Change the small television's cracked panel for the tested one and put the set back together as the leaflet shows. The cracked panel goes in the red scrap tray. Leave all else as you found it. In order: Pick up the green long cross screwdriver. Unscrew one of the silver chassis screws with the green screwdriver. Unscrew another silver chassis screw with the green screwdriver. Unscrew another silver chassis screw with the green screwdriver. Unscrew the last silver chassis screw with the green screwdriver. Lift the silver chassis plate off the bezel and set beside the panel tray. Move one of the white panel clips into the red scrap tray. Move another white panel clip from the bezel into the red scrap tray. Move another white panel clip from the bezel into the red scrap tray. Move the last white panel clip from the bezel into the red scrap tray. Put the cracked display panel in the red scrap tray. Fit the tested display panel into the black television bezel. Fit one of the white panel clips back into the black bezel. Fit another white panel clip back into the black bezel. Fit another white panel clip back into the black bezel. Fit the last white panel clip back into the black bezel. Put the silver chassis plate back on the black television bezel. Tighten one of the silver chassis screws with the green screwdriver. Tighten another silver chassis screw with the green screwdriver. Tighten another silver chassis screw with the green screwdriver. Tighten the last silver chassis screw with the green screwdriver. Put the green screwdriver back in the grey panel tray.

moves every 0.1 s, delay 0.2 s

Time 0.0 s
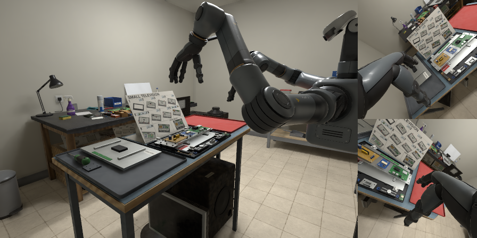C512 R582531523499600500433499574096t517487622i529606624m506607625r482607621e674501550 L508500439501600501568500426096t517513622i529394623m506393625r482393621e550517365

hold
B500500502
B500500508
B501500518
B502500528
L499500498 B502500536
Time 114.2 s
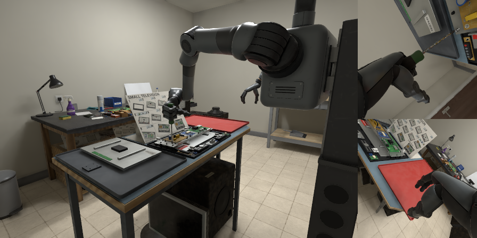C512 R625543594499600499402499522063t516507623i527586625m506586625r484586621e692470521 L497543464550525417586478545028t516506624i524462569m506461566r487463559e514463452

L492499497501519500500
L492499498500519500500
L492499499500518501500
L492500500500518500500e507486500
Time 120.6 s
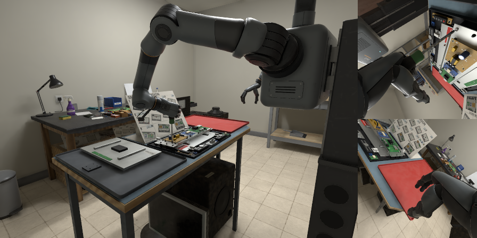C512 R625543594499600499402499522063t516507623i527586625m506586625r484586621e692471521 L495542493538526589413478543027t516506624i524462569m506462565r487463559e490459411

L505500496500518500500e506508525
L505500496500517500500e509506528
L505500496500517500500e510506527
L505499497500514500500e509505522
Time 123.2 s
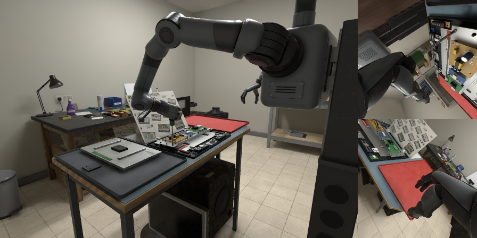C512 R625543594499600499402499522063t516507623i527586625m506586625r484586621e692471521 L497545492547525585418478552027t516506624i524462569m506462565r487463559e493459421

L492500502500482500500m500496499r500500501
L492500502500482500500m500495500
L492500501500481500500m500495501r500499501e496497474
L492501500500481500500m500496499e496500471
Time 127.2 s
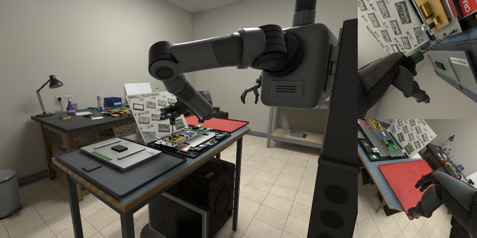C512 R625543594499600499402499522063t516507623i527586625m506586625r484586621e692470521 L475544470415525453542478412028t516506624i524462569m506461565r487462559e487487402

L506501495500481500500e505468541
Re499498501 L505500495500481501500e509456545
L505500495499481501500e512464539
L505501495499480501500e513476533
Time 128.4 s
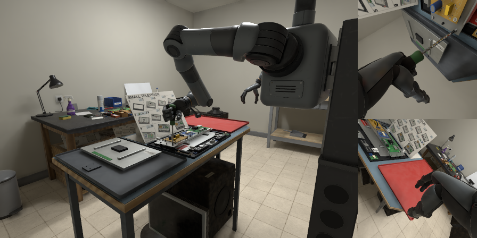C512 R625543594499600499402499522063t516507623i527586625m506586625r484586621e692471521 L486545462479525405594478474028t516506624i524462569m506461565r487462559e499467436

L507500501500481500500e515494517
L508500501500481500500e515495515
L508499501501481500500e513497514
L507499502500481500500e513498513
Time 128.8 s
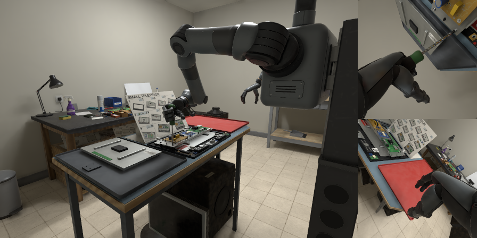C512 R625543594499600499402499522063t516507623i527586625m506586625r484586621e692471521 L490544462507524403598478502028t516506624i524462569m506461565r487462559e505464443

L506499503500481500500e509503509
L507499503501481500500e504506505
L506499502501482500500e503506505
L505500502500484501500e508504508
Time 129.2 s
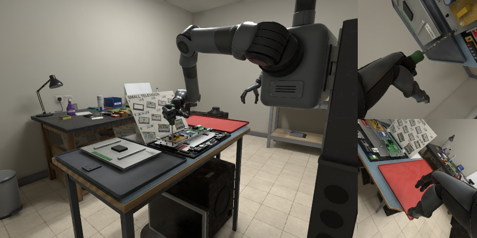C512 R625543594499600499402499522063t516507623i527586625m506586625r484586621e692471521 L495544463535524409593478530028t516506624i524462569m506461565r487462559e510464449

L504500502500487501500e508503508
L503500502500491500500e505502505
Le502500501
L500501500500499500500
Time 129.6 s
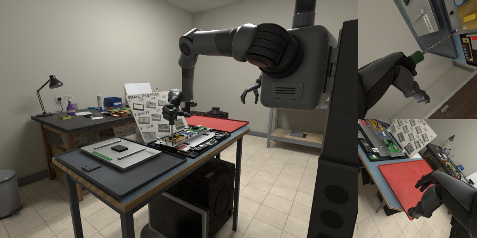C512 R625543594499600499402499522063t516507623i527586625m506586625r484586621e693472521 L498544465555525420583478551028t516506624i524462569m506461565r487462559e513466451

L500500499
hold
hold
L500499500
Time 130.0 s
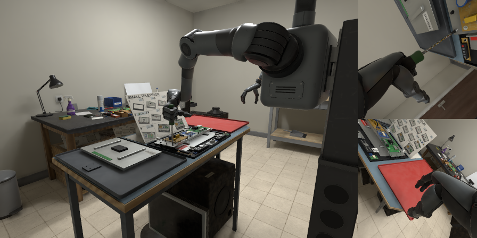C512 R625543594499600499402499522063t516507623i527586625m506586625r484586621e692471521 L499544465558524423581478554028t516506624i524462569m506461565r487462559e513466452

L500498500
L500497500
L499496500
L497497499500506500500e505492502
L495498497500514500500e507488503
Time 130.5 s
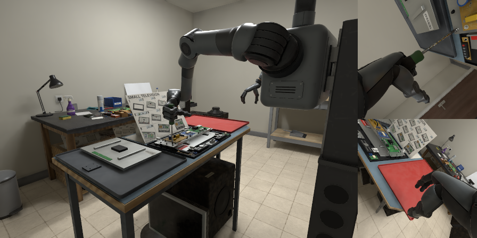C512 R625543594499600499402499522063t516507623i527586625m506586625r484586621e692471521 L499543465558524423581478554028t516506624i524462569m506461565r487462559e513466452

L494498497500518500500
L494498497501519500500
L493498497501518500500
L492499497500518500500
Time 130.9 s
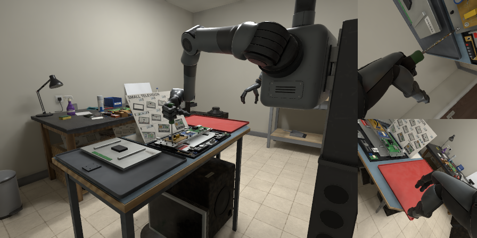C512 R625543594499600499402499522063t516507623i527586625m506586625r484586621e692471521 L496543464544524414589478540028t516506624i524462569m506461565r487462559e515462453

L492500498500519501500
L493500499501519501500
L493500499501519500500
L493500500500519500500e507486500
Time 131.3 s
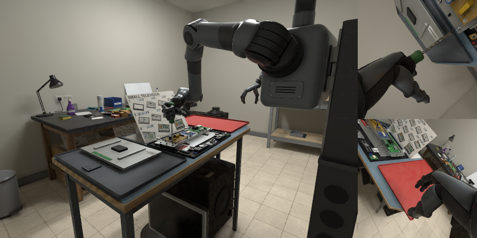C512 R625543594499600499402499522063t516507623i527586625m506586625r484586621e692471521 L492542462519524405597478513028t516506624i524462569m506461565r487462559e517456452

L492500500500518500500e508486500
L493500500500518500500e500489495
L493499501500519500500e492492490
L492499502501519500500e494491490
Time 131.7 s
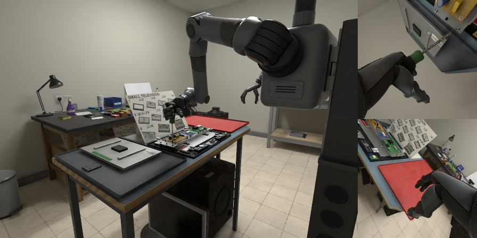C512 R625543594499600499402499522063t516507623i527586625m506586625r484586621e692471521 L487542462491524403597478486028t516506624i524462569m506461565r487462559e519450452

L492500502501518500500e492493489
L492500502500518500500e484497485
L493500502500519500500e483499484
L493501503500519500500e485499484
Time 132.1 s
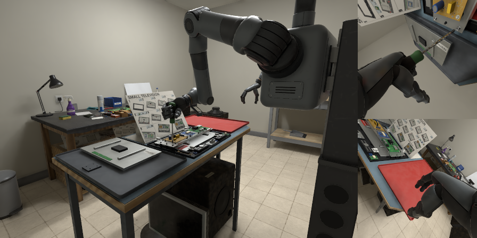C512 R625543594499600499402499522063t516507623i527586625m506586625r484586621e692471521 L483542463464525410589478459028t516506624i524462569m506461565r487462559e516447448

L494501504500518500500e483501482
L494500505500518500500e481504480
L494500506500519500500e480505478
L494499506500519500500e480505476
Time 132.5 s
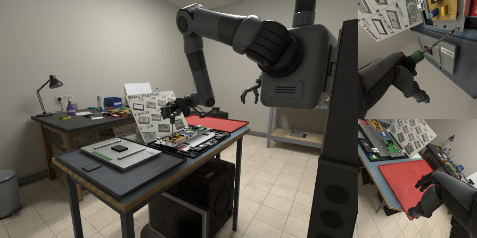C512 R625543594499600499402499522063t516507623i527586625m506586625r484586621e692471521 L479542465441524423574478436028t516506624i524462569m506461565r487462559e509447441

L495499506500518500500e481506474
L495500506500518500500e482507473
L496500506501519500500e483508472
L497500506501519500500e484508471
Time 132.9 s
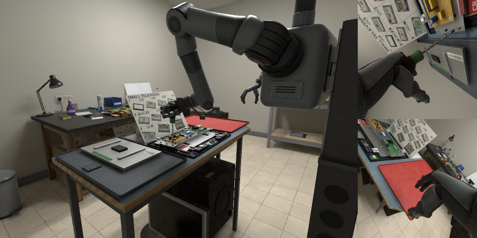C512 R625543594499600499402499522063t516507623i527586625m506586625r484586621e692471521 L476542469422524443553478418028t516506624i524462569m506461565r487462559e501450431

L497501507500519500500e485510470
L498501508500519500500e487510469
L498500508500519500500e488510468
L498500508500518500500e489511466
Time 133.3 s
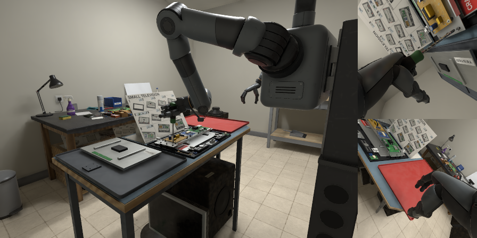C512 R625543594499600499402499522063t516507623i527586625m506586625r484586621e692471521 L474542473409525467528478406028t516506624i524462569m506461565r487462559e494454419

L498500507500518500500e492511464
L499500506500518500500e494510464
L500500503500512500500e496506475
L499500501500505500500
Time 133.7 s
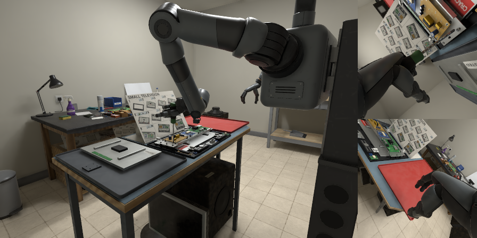C512 R625543594499600499402499522063t516507623i527586625m506586625r484586621e692472521 L473542478403525493501478402028t516506624i524462569m506461565r487462559e489459404

hold
hold
hold
hold
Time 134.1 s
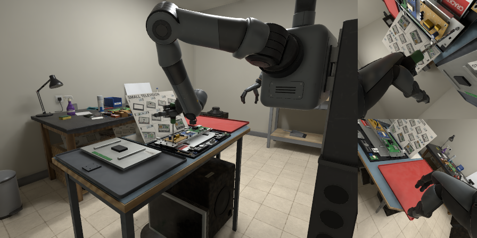C512 R625543594499600499402499522063t516507623i527586625m506586625r484586621e692471521 L473542479403524504490478403028t516506624i524462569m506461565r487462559e489460398

L500500503500508499500e499504485
L501500507500516499500e499509470
L500500507500518500500e500511466
L500499507500519500500e502511467
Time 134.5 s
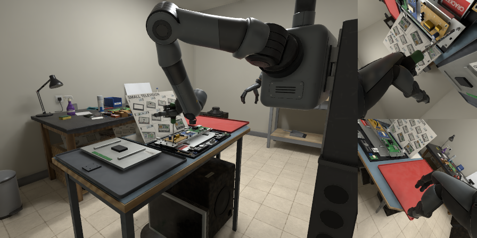C512 R625543594499600499402499522063t516507623i527586625m506586625r484586621e692471521 L473542480403525509486478403028t516506624i524462569m506461565r487462559e488461396

L502499507500520500500e503510469
L503499506500519500500e504507474
L504499506500519500500e504502481
L504499506501520499500e504500485
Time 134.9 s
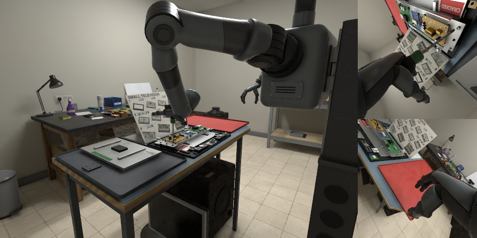C512 R625543594499600499402499522063t516507623i527586625m506586625r484586621e692471521 L474542484410525535460478411028t516506624i524462569m506461565r487462559e489466382

L504500505500520499500
L505502505499519500500
L505502505499519500500
L505501506500519499500e500486511
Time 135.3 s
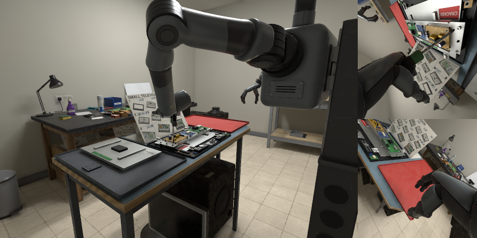C512 R625543594499600499402499522063t516507623i527586625m506586625r484586621e692471521 L477541488423524560436479426028t516506624i524462569m506461565r487462559e490466376

L505500506499518499500
L506499505499519500500
L506499504499519500500m500496500r500502500
L507501503499519499500i500499498m500495500
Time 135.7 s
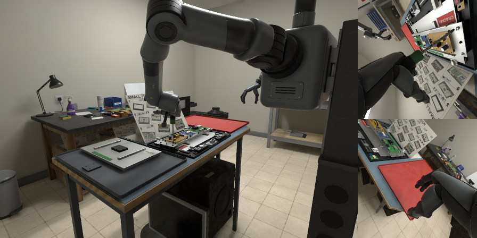C512 R625543594499600499402499522063t516507623i527586625m506586625r484586621e692472521 L480542491443524578418478447028t516506624i524462569m506461565r487462559e491462379

L507501503499519499500i500498498m500495501r500503499
L507501502499518500500m500496499
L508500502499518500500m500497497r500500499
L509500502499519500500m500499494r500498499
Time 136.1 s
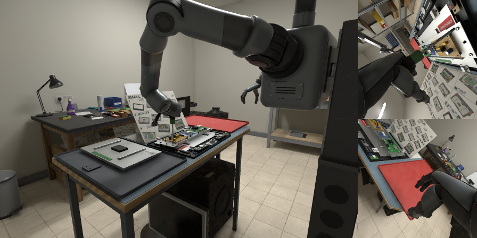C512 R625543594499600499402499522063t516507623i527586625m506586625r484586621e692472521 L484542493468524591406478472029t516506624i524461569m506459567r487464560e490456389

L508499501500519500500
L508499500500518500500
L508499499500518500500m500502497r500498501
L507500498500518500500m500503496r500498502
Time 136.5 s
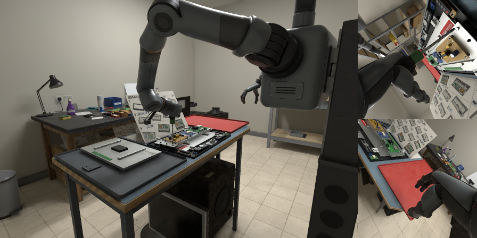C512 R625543594499600499402499522063t516507623i527586625m506586625r484586621e692472521 L488542494495524597402478500030t516506624i524461569m506458566r487463559e490455398

L507501498499518500500m500503495r500497502e501504524
L507500499500519500500m500502493r500498501
L507499499500519500500m500500493r500499499
L507500497500518500500m500498494r500501498
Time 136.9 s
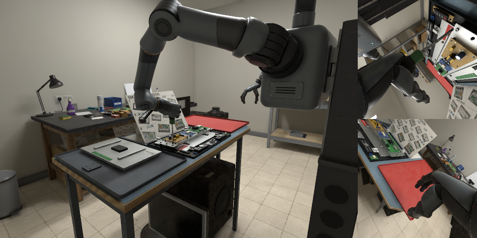C512 R625543594499600499402499522063t516507623i527586625m506586625r484586621e692471521 L493542493521525595406478527028t516506624i524461568m506461566r487461561e490456407

L506500496500518500500
L506500496500518500500
L507500495500518500500
L507501495500518500500
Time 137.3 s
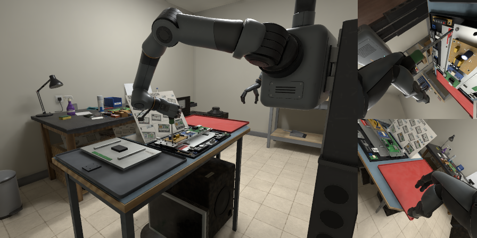C512 R625543594499600499402499522063t516507623i527586625m506586625r484586621e692471521 L497542492547525585417478552028t516506624i524461568m506462565r487462560e491460415

L505501496500518500500
L504501496500516500500
L504500497500512500500
L503499498500508500500
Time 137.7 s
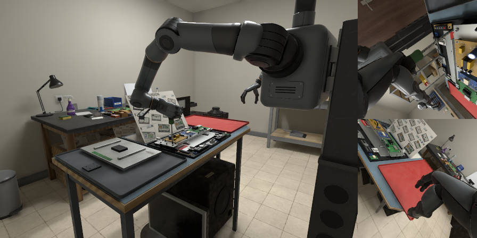C512 R625543594499600499402499522063t516507623i527586625m506586625r484586621e692471521 L500543489568524569435478573028t516506624i524461568m506462565r487462560e493464424

L502500498500505500500
hold
L500500500
hold
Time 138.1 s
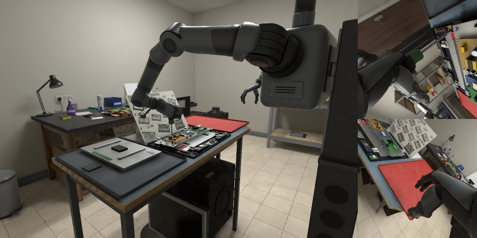C512 R625543594499600499402499522063t516507623i527586625m506586625r484586621e692471521 L502543488577524559445478581028t516506624i524461568m506462565r487462560e496466430

hold
L500499499501500500500
L501499499502500500500
L501500499502500500500
hold
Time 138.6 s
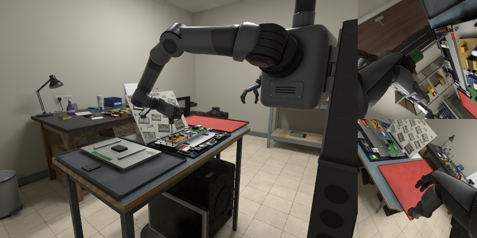C512 R625543594499600499402499522063t516507623i527586625m506586625r484586621e692471521 L502543488578524559446478581028t516506624i524461568m506462565r487462560e496466430

L500502499
L501503499
L501503500
L500502500
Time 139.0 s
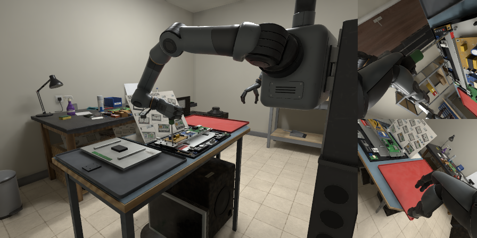C512 R625543594499600499402499522063t516507623i527586625m506586625r484586621e692471521 L502543488578522559446476580028t516506624i524461568m506462565r487462560e496466430

L499502501501496500500
L498502503501491500500
L496502504500486500500
L494501505500482499500
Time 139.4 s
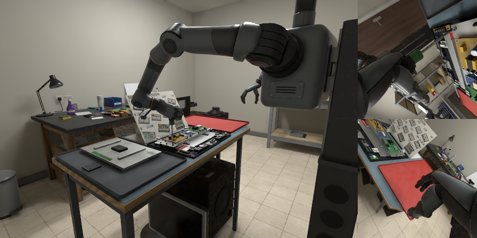C512 R625543594499600499402499522063t516507623i527586625m506586625r484586621e692471521 L502543488576523561444476579028t516506624i524461568m506462565r487462560e495466430

L493501505501481499500
L492501505501481499500
L493501505501481500500
L493501505501481500500
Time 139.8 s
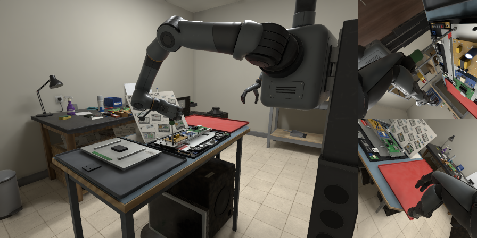C512 R625543594499600499402499522063t516507623i527586625m506586625r484586621e692471521 L499544491559523577427476564028t516506624i524461568m506462565r487462560e493462423

L492501504501480499500
L491502503500480499500
L491501502501481500500e499491484
L491501501501481500500e498493483
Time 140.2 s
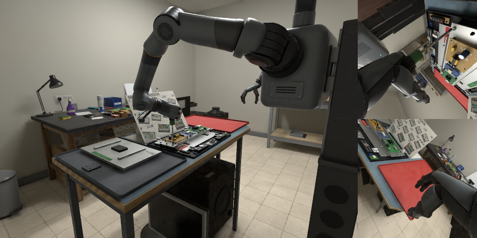C512 R625543594499600499402499522063t516507623i527586625m506586625r484586621e692471521 L495544493535523591412476540028t516506624i524460568m506462565r487462560e492457415

L492501501501481500500e496498474
L492502501501481500500e496501472
L491502499501481500500e497502473
L491502499501481500500e497505471
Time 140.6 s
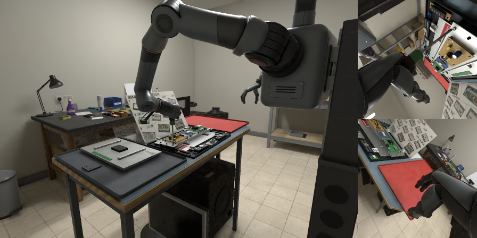C512 R625543594499600499402499522063t516507623i527586625m506586625r484586621e692471521 L491544495508523597404476513028t516506624i524460568m506462565r487462560e491454407

L491502499501481500500e497506472
L491502499501481500500e498507474
L492502498501481500500e499512472
L492502497501481500500e499516470
